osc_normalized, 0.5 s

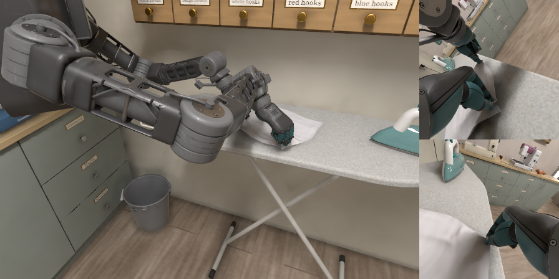R 614 -208 914, 21 13 -97, 38 -92 -4, 0, tips 15 49 124, 15 63 126, 7 45 63, -10 43 56. L 539 -49 913, 16 10 -98, -46 89 1, 0, tips 10 -40 125, 16 -52 126, 6 -44 65, -10 -43 58. Base. Camera 187 -823 1407, 24 79 -56, 95 -32 -4

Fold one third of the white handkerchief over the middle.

[-0.323, -0.171, -0.026, 0.000, 0.000, 0.000, 1.00, 0.000, 0.000, 0.000, 0.000, 0.000, 0.000, 0.000, 0.000, 0.000, 0.000, 0.000, 0.000, -0.325, -0.170, -0.025, 0.000, 0.000, 0.000, 1.00, 0.000, 0.000, 0.000, 0.000, 0.000, 0.000, 0.000, 0.000, 0.000, 0.000, 0.000, 0.000, 0.000, 0.000, 0.000]
